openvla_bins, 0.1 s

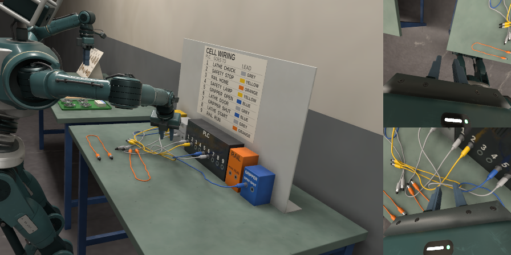R -100 36 1414, -1 69 72, 98 14 -12, 28. L -510 -315 1699, -11 95 29, 47 31 -83, 28. Base. Camera 572, 11 -95 -29

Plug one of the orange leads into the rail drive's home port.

112 129 133 130 104 121 66 128 128 128 128 128 128 65 128 128 128
